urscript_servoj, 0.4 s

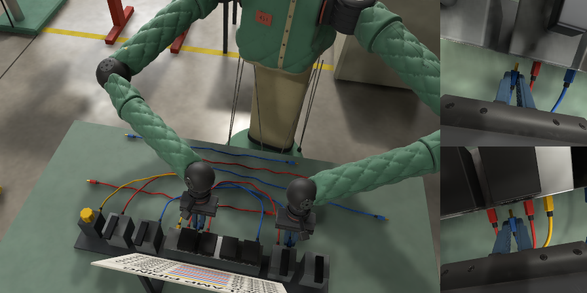R joints 74 25 -86 91 -117 79 -125, 852 23 919, 24 6 -97, 22 -97 0, 12. L joints 85 54 -103 108 -114 69 -108, 786 307 920, 25 6 -97, 22 -97 0, 12. Torso joints 754. Base. Camera 1284 293 1991, -55 -25 -79, -41 91 0
servoj([1.2836, 0.4291, -1.5024, 1.5927, -2.0496, 1.3705, -2.1789]) # right
rq_move(228) # right
servoj([1.4818, 0.9504, -1.7934, 1.8766, -1.9859, 1.2119, -1.8801]) # left
rq_move(228) # left
set_torso([0.754])
set_base([0.000, 0.000, 0.0000])

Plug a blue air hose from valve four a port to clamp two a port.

servoj([1.2814, 0.4271, -1.5035, 1.5864, -2.0516, 1.3672, -2.1785]) # right
rq_move(255) # right
servoj([1.4768, 0.9481, -1.7943, 1.8726, -1.9894, 1.2082, -1.8784]) # left
rq_move(255) # left
set_base([0.000, 0.000, -0.0001])
